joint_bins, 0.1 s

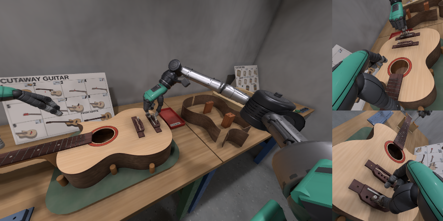R joints 97 51 -79 80 122 -82 -62, 537 -193 1017, 0 3 -100, -2 100 3, 9, tips 16 30 124, 15 64 125, 6 43 74, -10 40 66, -22 39 59. L joints 66 51 -28 105 100 -83 -9, 482 154 1102, -6 -27 -96, -53 82 -20, 96, tips 15 12 123, 21 -106 124, 4 -106 125, -13 -107 122, -28 -104 102. Torso joints 233. Base. Camera 144 -42 1305, 74 -41 -53, -45 -89 6

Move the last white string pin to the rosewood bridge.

128 119 129 121 126 130 129 24 128 128 128 128 128 128 128 128 128 128 128 128 128 128 128 128 128 128 128 128 128 128 255 128 128 128 128 128 128 128 128 128 128 128 128 128 128 128 128 128 128 128
